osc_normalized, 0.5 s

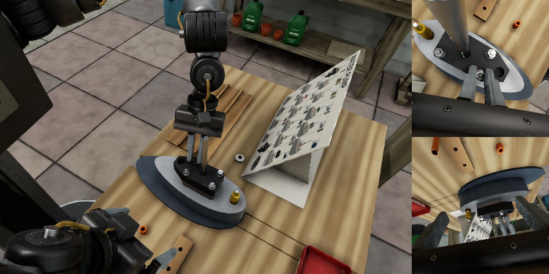R 469 -8 992, 17 56 -81, -96 29 0, 110. L 480 213 945, 6 -43 -90, -99 -12 0, 14. Base. Camera 602 -128 1468, -18 61 -77, 94 34 5

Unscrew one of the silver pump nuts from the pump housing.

[0.000, 0.000, 0.000, 0.000, 0.000, 0.000, -1.00, -0.003, 0.000, 0.004, 0.004, 0.006, 0.597, 1.00, 0.000, 0.000, 0.000]
